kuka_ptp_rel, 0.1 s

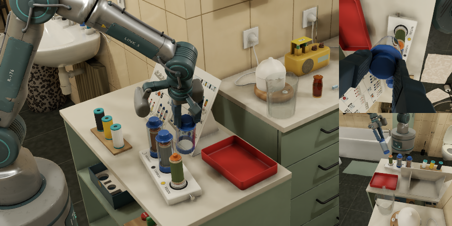R joints 5 21 107 27 58 -115, 525 55 1101, -3 39 -92, -100 -8 0, 37. Torso joints 245. Base. Camera 394 -1164 1838, 7 86 -50, 99 -14 -10

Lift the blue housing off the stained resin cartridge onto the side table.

PTP_REL {A1 -3.65, A2 0.91, A3 -2.51, A4 -5.94, A5 -0.31, A6 7.22}
GRIP(27.1)
